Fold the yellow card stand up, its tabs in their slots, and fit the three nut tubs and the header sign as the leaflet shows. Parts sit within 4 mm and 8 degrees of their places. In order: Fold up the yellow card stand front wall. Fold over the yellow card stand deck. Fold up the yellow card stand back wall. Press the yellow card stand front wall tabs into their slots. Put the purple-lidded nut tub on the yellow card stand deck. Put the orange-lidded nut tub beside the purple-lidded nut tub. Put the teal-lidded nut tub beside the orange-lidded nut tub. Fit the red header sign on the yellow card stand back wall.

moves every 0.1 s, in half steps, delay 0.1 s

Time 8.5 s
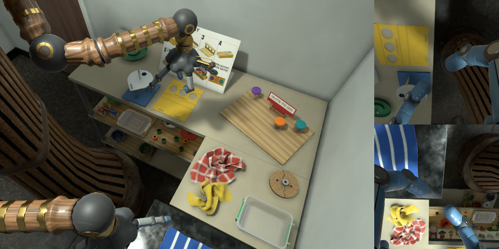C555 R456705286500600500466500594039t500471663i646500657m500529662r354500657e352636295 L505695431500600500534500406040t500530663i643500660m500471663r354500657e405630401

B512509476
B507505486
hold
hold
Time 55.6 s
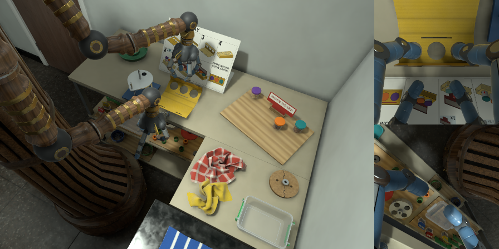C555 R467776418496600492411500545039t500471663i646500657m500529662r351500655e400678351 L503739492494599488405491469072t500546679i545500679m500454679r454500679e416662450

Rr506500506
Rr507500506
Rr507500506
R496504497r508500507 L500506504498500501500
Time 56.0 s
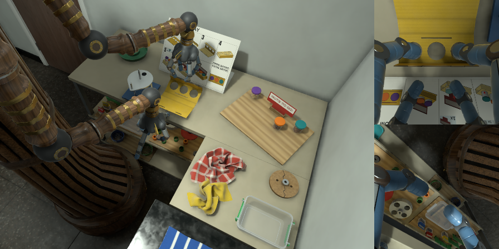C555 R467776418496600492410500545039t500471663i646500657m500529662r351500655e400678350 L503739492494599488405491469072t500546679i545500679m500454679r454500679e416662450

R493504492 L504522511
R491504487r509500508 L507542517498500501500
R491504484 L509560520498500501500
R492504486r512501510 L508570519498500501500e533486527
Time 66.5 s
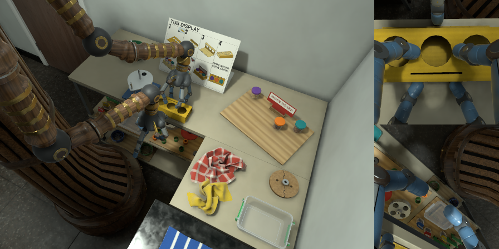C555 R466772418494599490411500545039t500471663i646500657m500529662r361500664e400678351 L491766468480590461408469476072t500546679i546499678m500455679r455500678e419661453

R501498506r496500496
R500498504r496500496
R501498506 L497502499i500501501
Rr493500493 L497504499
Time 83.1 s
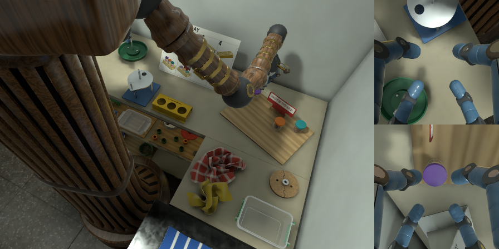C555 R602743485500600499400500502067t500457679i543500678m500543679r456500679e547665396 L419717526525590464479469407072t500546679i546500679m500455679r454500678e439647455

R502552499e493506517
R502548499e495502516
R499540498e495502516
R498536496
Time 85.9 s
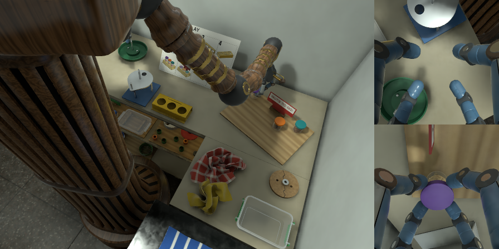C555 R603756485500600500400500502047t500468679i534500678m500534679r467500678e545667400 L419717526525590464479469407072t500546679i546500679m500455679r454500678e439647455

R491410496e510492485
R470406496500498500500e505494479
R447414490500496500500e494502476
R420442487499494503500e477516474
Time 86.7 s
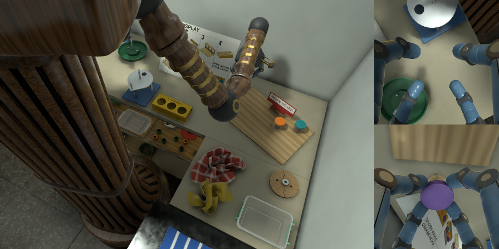C555 R574731481501600501400501495047t500468679i534500678m500534679r467500678e533675385 L419717526525590464479469407072t500546679i546500679m500455679r454500678e439647455

R390500483497492504500e447530483
R391500484498492501500e468514474
R393500483498492501500e489500467
R392500482497492504500
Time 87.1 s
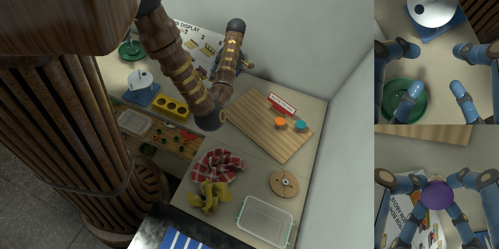C555 R554731479501600501401502490047t500468678i534500678m500534679r467500678e525679380 L419717526525590464479469407072t500546679i546500679m500455679r454500678e439647455

R392500482497492504500
R390500483498490501500
R390500483498490501500
R390498483499492503500
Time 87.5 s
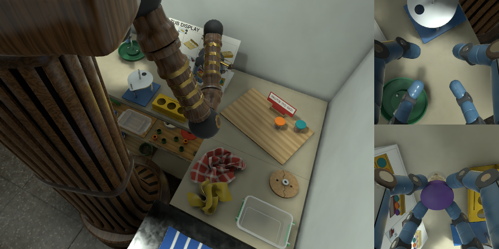C555 R530731476501600501401501483047t500468678i534500678m500534679r467500678e520679374 L419717526525590464479469407072t500546679i546500679m500455679r454500678e439647455

R390498483499492503500
R390500483497492504500
R391500484496492502500
R391500484498492501500
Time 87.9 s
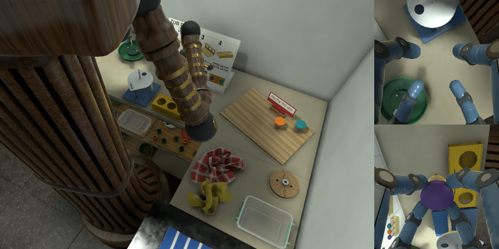C555 R503731472501600500403501477047t500468678i534500678m500534679r467500678e517680371 L419717526525590464479469407072t500546679i546500679m500455679r454500678e439647455

R391502484501492502500
R396512484499492503500
R402526483498492501500
R423546488498494501500
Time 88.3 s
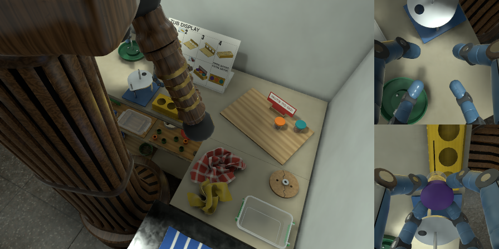C555 R483733470501600500404501472047t500468678i534500678m500534679r467500678e515681372 L419717526525590464479469407072t500546679i546500679m500455679r454500678e439647455

R450562491
R475560496501498502500
R491544496
R498522496
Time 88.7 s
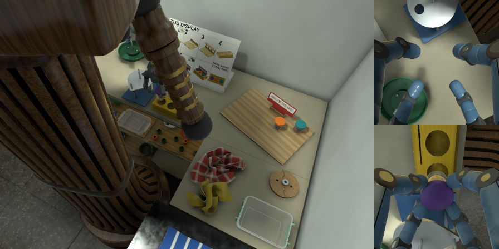C555 R474746468501600500405500469047t500468678i534500678m500534679r467500678e514682373 L419717526525590464479469407072t500546679i546500679m500455679r454500678e439647455

hold
hold
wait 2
R499500498
R499502498
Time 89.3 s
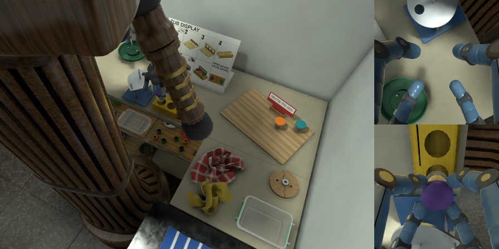C555 R474748468500600500405500469047t500468678i534500678m500534679r467500678e514682373 L419717526525590464479469407072t500546679i546500679m500455679r454500678e439647455

hold
hold
hold
R498510496
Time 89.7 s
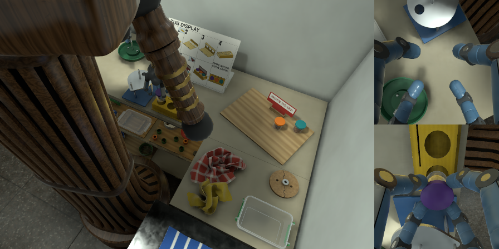C555 R474748468500600500405500469047t500468678i534500678m500534679r467500678e514682372 L419717526525590464479469407072t500546679i546500679m500455679r454500678e439647455

R499522494
R497530495
R496534497
R497534499e503500505
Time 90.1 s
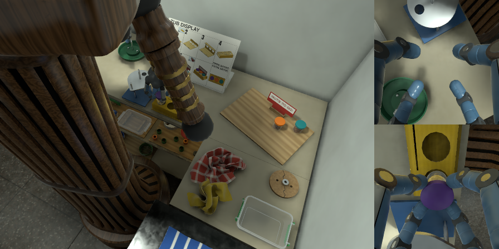C555 R474754468500600500405500469047t500468678i534500678m500534679r467500678e515681372 L419717526525590464479469407072t500546679i546500679m500455679r454500678e439647455

R499532498
R499524498
R497514499
R496506497i489501495m501489495r509500496
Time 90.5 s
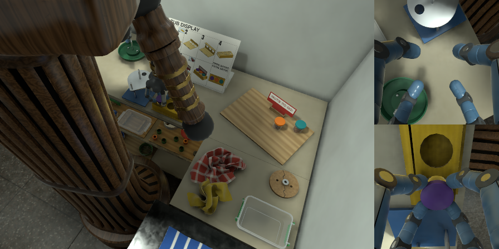C555 R474761468500600500405500469047t500468678i534500678m500534679r467500678e515682372 L419717526525590464479469407072t500546679i546500679m500455679r454500678e439647455

hold
hold
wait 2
Rt500504499i495500498m501494498r504500499
Rt500499500i499500500m500499500r501500500
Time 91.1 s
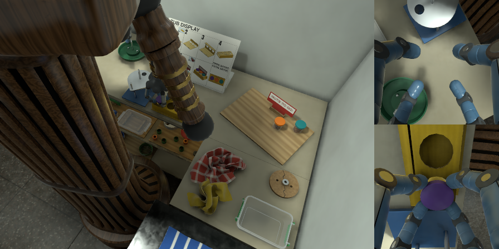C555 R474761468500600500405500469047t500468678i533500678m500534678r467500678e515681372 L419717526525590464479469407072t500546679i546500679m500455679r454500678e439647455

Ri501500500m500501500r499500500
Rt500499500i501500500m500502500r498500500
Rt500498500i502500500m500502500
Rt500497500i503500500m500503500r497500500
Rt500491500i508500500m500508500r492500500
Rm500507500r492500500
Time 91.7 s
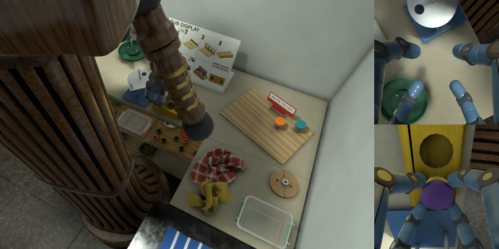C555 R474761468500600500405500469053t500464679i536500679m500537679r465500679e515681372 L419717526525590464479469407072t500546679i546500679m500455679r454500678e439647455

hold
hold
hold
hold
R497480499
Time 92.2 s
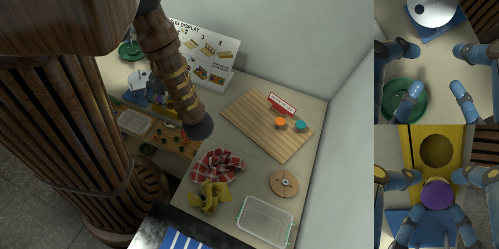C555 R474761468500600500405500469068t500456679i543500679m500543679r457500679e515681372 L419717526525590464479469407072t500546679i546500679m500455679r454500678e439647455

R497458499
R499434498
R504416498
R518408495
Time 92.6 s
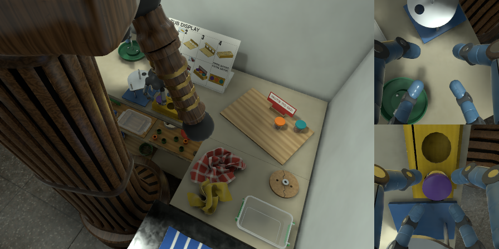C555 R474752468500600500405500469068t500456679i543500679m500544679r457500679e515681372 L419717526525590464479469407072t500546679i546500679m500455679r454500678e439647455

R534410491498502501500
R560432485497506499500
R582456480499506498500e525478470
R597478477500506500500e531472460
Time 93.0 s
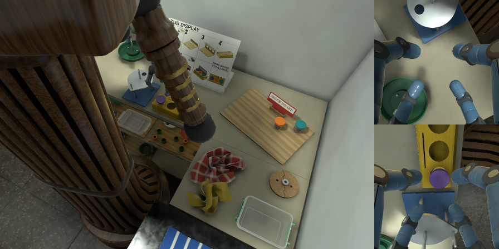C555 R482734466500600500404500471068t500456679i543500679m500544679r457500679e517680369 L419717526525590464479469407072t500546679i546500679m500455679r454500678e439647455

R598492476500506500500e525472459
R600500475499506498500
R599500477499506498500
R598498478500508500500
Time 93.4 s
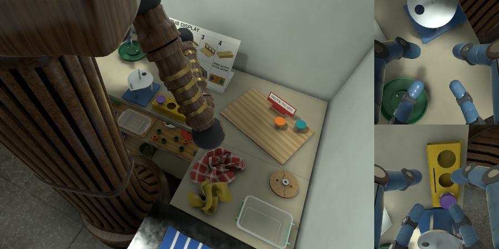C555 R507732460500600500403500476068t500456679i543500679m500544679r457500679e524672357 L419717526525590464479469407072t500546679i546500679m500455679r454500678e439647455

R597498477500508500500
R598498476501506497500
R600498475501506497500
R598498476502506499500
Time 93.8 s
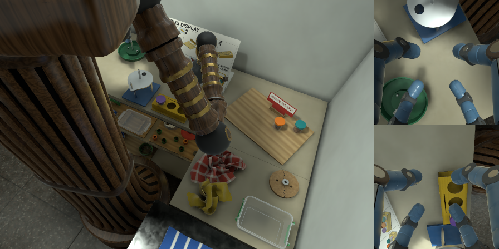C555 R527732456499600500402499480068t500456679i543500679m500544679r457500679e526668352 L419717526525590464479469407072t500546679i546500679m500455679r454500678e439647455

R598498476499506498500
R597498477499506498500
R597498477501506497500
R598498476501508497500
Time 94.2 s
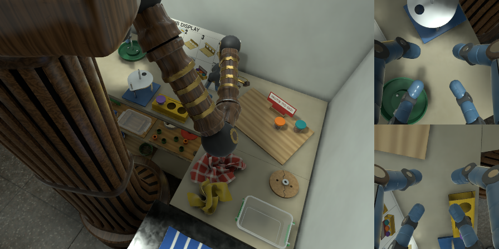C555 R552732450499600499401499485068t500456679i543500679m500544679r457500679e531662348 L419717526525590464479469407072t500546679i546500679m500455679r454500678e439647455

R598498478502508499500
R597498477502506499500e522486506
R598498476501506497500e524484507
R598498476501506497500e529482511
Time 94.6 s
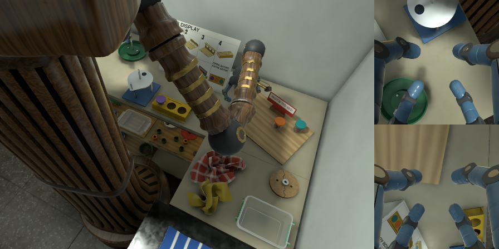C555 R574732445499600500400499490068t500456679i543500679m500544679r457500679e536658349 L419717526525590464479469407072t500546679i546500679m500455679r454500678e439647455

R597498477501506497500
R597498477501508497500
R598496476501508497500
R597498477501506497500
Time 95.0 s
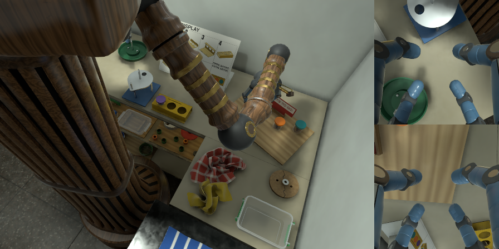C555 R597732440499600500400499496068t500456679i543500679m500544679r457500679e544653351 L419717526525590464479469407072t500546679i546500679m500455679r454500678e439647455

R597500477501506497500e538478527
R590510478501506497500e533484532
R578522480501506497500e530488534
R550530487e518496529
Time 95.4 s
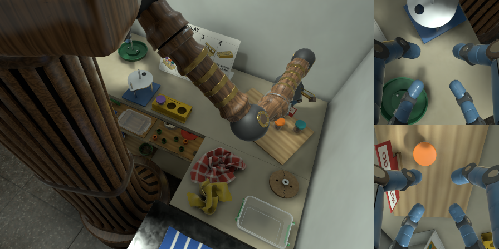C555 R616733435499600500400499500068t500456679i543500679m500544679r457500679e550650356 L419717526525590464479469407072t500546679i546500679m500455679r454500678e439647455

R521532493e507506521
R503520496
hold
hold
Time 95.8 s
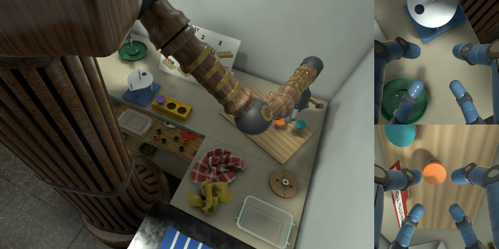C555 R624739433499600500400499501068t500456679i543500679m500544679r457500679e552650359 L419717526525590464479469407072t500546679i546500679m500455679r454500678e439647455

hold
R500516500
R503534501
R503548501
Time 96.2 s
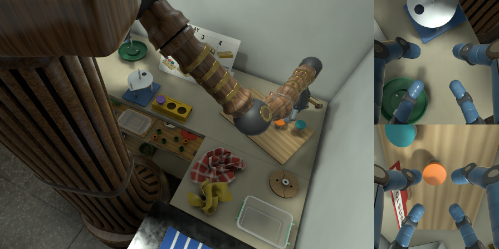C555 R624741433500600500400500501068t500456679i543500679m500544679r457500679e552650360 L419717526525590464479469407072t500546679i546500679m500455679r454500678e439647455

R501552502
R500548500
R499540498
R497534499
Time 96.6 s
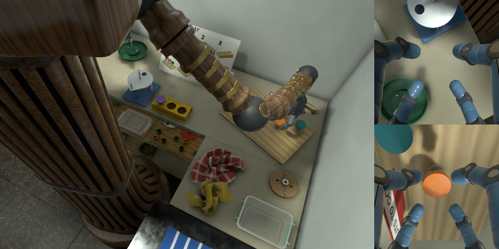C555 R625752434499600500400499501068t500456679i543500679m500544679r457500679e552653365 L419717527525590464479469407072t500546679i546500679m500455679r454500678e439647455

R496530497
R496516497
hold
R497498499
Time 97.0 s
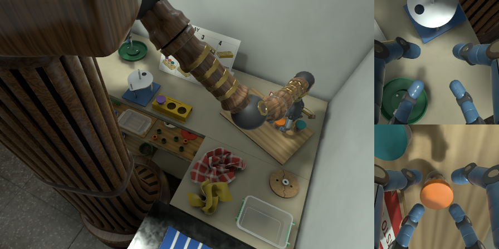C555 R625759434500600500400500501068t500456679i543500679m500544679r457500679e551654367 L419717526525590464479469407072t500546679i546500679m500455679r454500678e439647455

Rt500503500i498500500m500497500r503500500
Rt500509500i492500500m500491500r508500500
Rt500512500i488500500m500488500r512500500
Rt500512500i488500500m500488500r512500500
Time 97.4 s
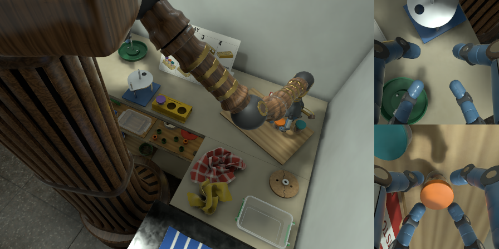C555 R625759434500600500400500501057t500462679i539500679m500539679r461500679e551654367 L419717526525590464479469407072t500546679i546500679m500455679r454500678e439647455

Rt500511500i488500500m500488500r512500500
Rt500502498i497500498m500496497r502500498
Rt500505496i493500495m500491494r507500495
Rt500508494i489500493m500487492r511500493
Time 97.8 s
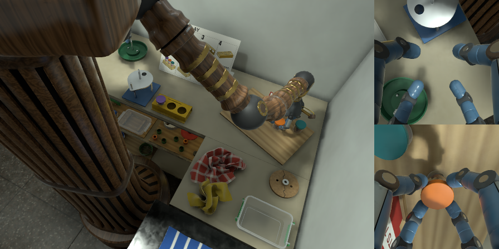C555 R625759434500600500400500501048t500467679i534500679m500534679r467500679e551654367 L419717526525590464479469407072t500546679i546500679m500455679r454500678e439647455

Rt500508496m500488495r510500495
hold
Ri490500496
hold
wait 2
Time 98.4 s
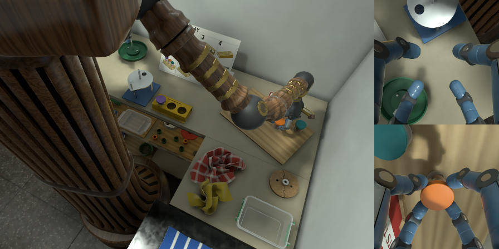C555 R625759434500600500400500501047t500468679i534500678m500534679r467500678e551654367 L419717526525590464479469407072t500546679i546500679m500455679r454500678e439647455

hold
R497496499
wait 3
R497478499
R497454499e503492494
R496430497e505486484
R490412499e509478475
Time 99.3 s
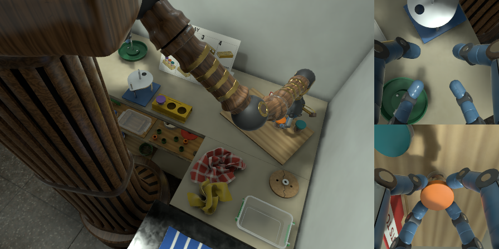C555 R625753434500600500400500501046t500468678i533500678m500533679r468500678e551653364 L419717526525590464479469407072t500546679i546500679m500455679r454500678e439647455

R471406502498498501500m501489495r509501496e506478469
R447414506498496501500
R423442513501494502500
R406466515501494502500
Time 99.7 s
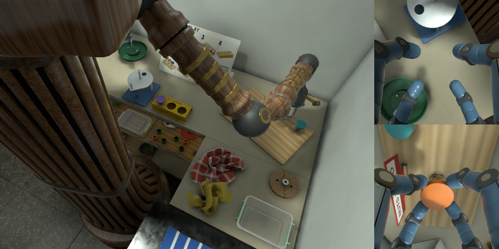C555 R619736435501600500400501500046t500468678i533500678m500533678r468500678e550650357 L419717526525590464479469407072t500546679i546500679m500455679r454500678e439647455

R396486518499494503500e467522482
R393496517499492503500e466526487
R391500518499492503500e466524489
R393500517499492503500e470522491
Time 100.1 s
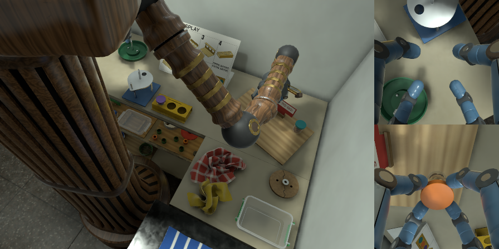C555 R597731439501600500400501495046t500468678i533500678m501533678r468500678e542654350 L419717526525590464479469407072t500546679i546500679m500455679r454500678e439647455

R392500520499492503500e472522495
R391500518499492503500
R393498517499492503500
R393500517499494503500
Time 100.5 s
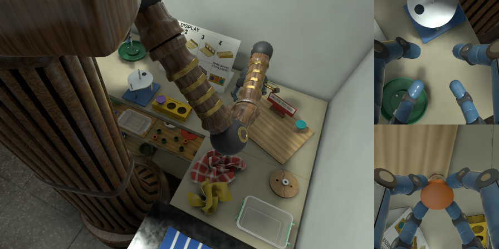C555 R571731445501600500401501488046t500468678i533500678m501533678r468500678e533660347 L419717526525590464479469407072t500546679i546500679m500455679r454500678e439647455

R393500517499494503500
R394498519500492500500
R394498519500492500500e478520510
R393498517499492503500
